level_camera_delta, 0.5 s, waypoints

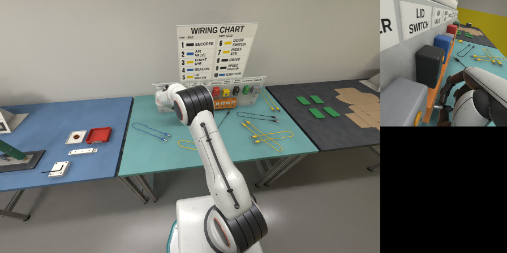R -23 710 762, -3 92 40, 100 0 6, 0, tips 22 52 154, 33 79 157, 9 64 89, -14 61 79, -32 59 72. Base. Head -8 49. Camera 1594, 0 75 66, 100 0 0

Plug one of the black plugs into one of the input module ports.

R500499505502500500500t509517492i496484490m500500500r500500499l501500500 B500500500 E501500
